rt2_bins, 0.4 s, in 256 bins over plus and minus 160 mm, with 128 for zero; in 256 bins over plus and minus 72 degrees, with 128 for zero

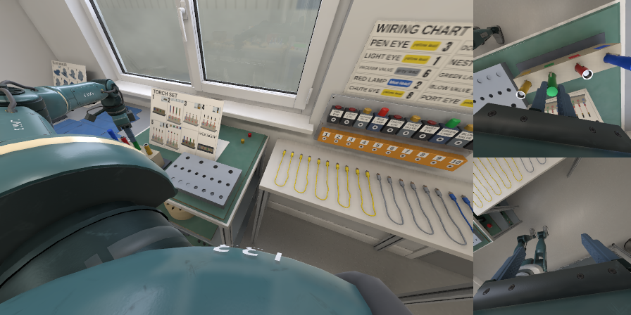R 381 -336 499, 0 0 -100, 0 -100 0, 110. L 254 751 171, -1 0 -100, 30 95 0, 20. Base. Head 38 44. Camera 94 50 587, 57 44 -70, 61 -79 0

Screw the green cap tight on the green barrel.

0 128 128 128 128 128 128 0 128 128 129 128 127 44 220 128 128 128 128 128
